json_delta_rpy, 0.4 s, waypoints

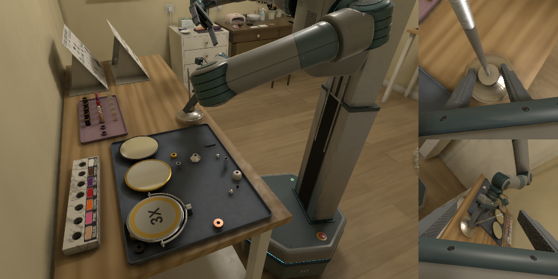R 435 -334 307, -10 94 -33, 61 32 72, 128. L 534 -107 58, 49 -30 -82, -52 -85 0, 53. Base. Camera 561 920 614, -9 -81 -58, -99 11 0

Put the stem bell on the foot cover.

{"right": {"position": {"x": 0.1, "y": -0.1, "z": 0.0}}, "left": {"position": {"x": -10.3, "y": 5.5, "z": 7.9}, "rotation": {"roll": 0.0, "pitch": 0.1, "yaw": 0.0}, "grip": 0.47}}
